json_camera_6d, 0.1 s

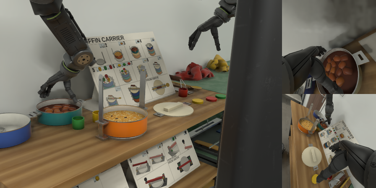R 236 -170 1158, -3 95 30, -100 -4 1, 81, tips 13 -10 103, 18 89 104, 3 89 105, -11 90 102, -24 88 86. L -277 18 1090, -3 96 29, 90 15 -40, 81, tips 12 24 95, 18 -103 95, 3 -103 97, -11 -104 94, -24 -99 76. Base. Camera 414, 3 -95 -29
{"right": {"position": [0.236, -0.170, 1.158], "rotation": [-0.023, 0.296, -0.955, -0.999, -0.036, 0.012], "gripper": 0.081, "thumb": [0.013, -0.010, 0.103], "index": [0.018, 0.089, 0.104], "middle": [0.003, 0.089, 0.105], "ring": [-0.011, 0.090, 0.102], "little": [-0.024, 0.088, 0.086]}, "left": {"position": [-0.277, 0.018, 1.090], "rotation": [0.432, -0.252, 0.866, 0.902, 0.155, -0.404], "gripper": 0.081, "thumb": [0.012, 0.024, 0.095], "index": [0.018, -0.103, 0.095], "middle": [0.003, -0.103, 0.097], "ring": [-0.011, -0.104, 0.094], "little": [-0.024, -0.099, 0.076]}, "base": [0.000, 0.000, 0.000]}

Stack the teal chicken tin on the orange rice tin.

{"right": {"position": [0.236, -0.170, 1.158], "rotation": [-0.023, 0.297, -0.955, -0.999, -0.036, 0.013], "gripper": 0.081, "thumb": [0.013, -0.010, 0.103], "index": [0.018, 0.089, 0.104], "middle": [0.003, 0.089, 0.105], "ring": [-0.011, 0.090, 0.102], "little": [-0.024, 0.088, 0.086]}, "left": {"position": [-0.278, 0.021, 1.090], "rotation": [0.432, -0.252, 0.866, 0.902, 0.155, -0.404], "gripper": 0.081, "thumb": [0.013, 0.024, 0.095], "index": [0.018, -0.103, 0.095], "middle": [0.003, -0.103, 0.097], "ring": [-0.011, -0.104, 0.094], "little": [-0.024, -0.100, 0.076]}, "base": [0.000, 0.000, 0.000]}
